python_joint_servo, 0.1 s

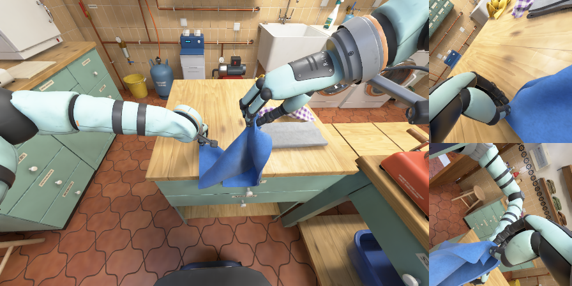R joints 98 82 -42 127 140 -67 -2, 399 -88 1086, 26 21 -94, -5 98 20, 0, tips 16 36 102, 18 50 105, 4 47 104. L joints 108 45 -94 104 76 -70 101, 567 15 832, 0 0 -100, -96 27 1, 2, tips 14 -35 102, 18 -48 104, 3 -50 105. Torso joints 141. Base. Head -3 34. Camera 218 -5 1244, 64 -4 -76, -5 -100 1
right.servo_j([1.713, 1.423, -0.729, 2.221, 2.443, -1.177, -0.032])
right.gripper.move(0.000)
right.move_thumb(0.016, 0.036, 0.102)
right.move_index(0.018, 0.050, 0.105)
right.move_middle(0.004, 0.047, 0.104)
left.servo_j([1.887, 0.781, -1.633, 1.816, 1.324, -1.229, 1.762])
left.gripper.move(0.002)
left.move_thumb(0.014, -0.035, 0.102)
left.move_index(0.018, -0.048, 0.104)
left.move_middle(0.003, -0.050, 0.105)
torso.move(0.141)
base.move(0.000, 0.000, 0.000)
head.move(-0.052, 0.600)

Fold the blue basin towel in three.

right.servo_j([1.714, 1.422, -0.729, 2.218, 2.444, -1.179, -0.033])
right.move_thumb(0.015, 0.052, 0.095)
right.move_index(0.017, 0.034, 0.098)
right.move_middle(0.004, 0.043, 0.102)
left.servo_j([1.883, 0.779, -1.635, 1.815, 1.319, -1.229, 1.765])
left.gripper.move(0.000)
left.move_thumb(0.016, -0.053, 0.094)
left.move_index(0.017, -0.035, 0.098)
left.move_middle(0.003, -0.042, 0.102)
head.move(-0.052, 0.602)
